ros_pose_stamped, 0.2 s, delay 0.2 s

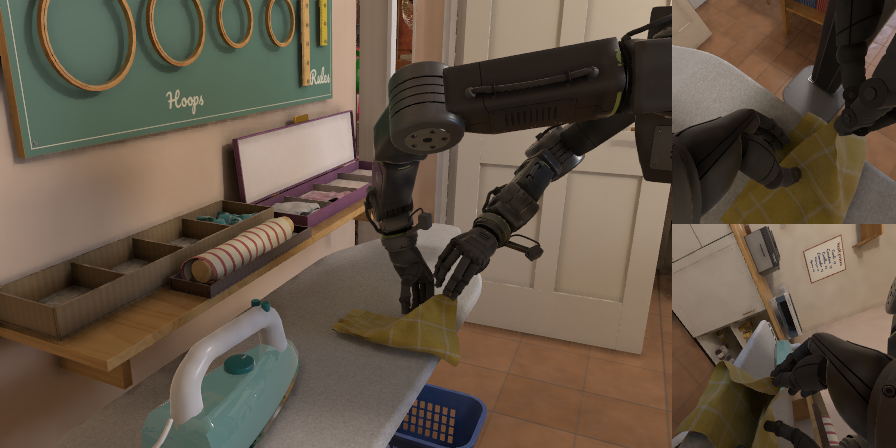R 357 169 972, 42 41 -81, -14 91 39, 0, tips 14 37 105, 20 41 105, 6 40 106, -11 38 103, -23 40 92. L 428 150 911, -14 59 -79, 30 79 53, 33, tips 12 -17 104, 18 -63 105, 3 -62 105, -11 -63 102, -23 -64 92. Base. Camera 79 1016 1366, 48 -82 -30, -86 -50 0
right_pose: {position: {x: 0.3566, y: 0.1695, z: 0.9724}, orientation: {x: -0.023, y: 0.951, z: 0.210, w: 0.225}}
right_gripper: {position: 0.0000}
right_thumb: {thumb_x: 0.0136, thumb_y: 0.0373, thumb_z: 0.1052}
right_index: {index_x: 0.0204, index_y: 0.0412, index_z: 0.1053}
right_middle: {middle_x: 0.0062, middle_y: 0.0398, middle_z: 0.1061}
right_ring: {ring_x: -0.0110, ring_y: 0.0380, ring_z: 0.1026}
right_little: {little_x: -0.0227, little_y: 0.0399, little_z: 0.0920}
left_pose: {position: {x: 0.4282, y: 0.1502, z: 0.9111}, orientation: {x: -0.122, y: -0.939, z: -0.300, w: 0.115}}
left_gripper: {position: 0.0332}
left_thumb: {thumb_x: 0.0120, thumb_y: -0.0167, thumb_z: 0.1042}
left_index: {index_x: 0.0179, index_y: -0.0628, index_z: 0.1052}
left_middle: {middle_x: 0.0034, middle_y: -0.0623, middle_z: 0.1053}
left_ring: {ring_x: -0.0107, ring_y: -0.0633, ring_z: 0.1025}
left_little: {little_x: -0.0228, little_y: -0.0642, little_z: 0.0918}
base: {forward: 0.0000, left: 0.0000, turn_left: 0.000}

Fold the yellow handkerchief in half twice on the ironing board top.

right_pose: {position: {x: 0.3566, y: 0.1694, z: 0.9724}, orientation: {x: -0.023, y: 0.951, z: 0.210, w: 0.225}}
right_thumb: {thumb_x: 0.0153, thumb_y: 0.0616, thumb_z: 0.0941}
right_index: {index_x: 0.0156, index_y: 0.0277, index_z: 0.0992}
right_middle: {middle_x: 0.0045, middle_y: 0.0319, middle_z: 0.1017}
right_little: {little_x: -0.0226, little_y: 0.0399, little_z: 0.0920}
left_pose: {position: {x: 0.4277, y: 0.1699, z: 0.9116}, orientation: {x: -0.121, y: -0.939, z: -0.300, w: 0.115}}
left_gripper: {position: 0.0333}
left_thumb: {thumb_x: 0.0122, thumb_y: -0.0170, thumb_z: 0.1042}
left_middle: {middle_x: 0.0034, middle_y: -0.0618, middle_z: 0.1053}
left_ring: {ring_x: -0.0107, ring_y: -0.0634, ring_z: 0.1025}
left_little: {little_x: -0.0229, little_y: -0.0644, little_z: 0.0918}
base: {forward: -0.0001, left: 0.0000, turn_left: 0.000}
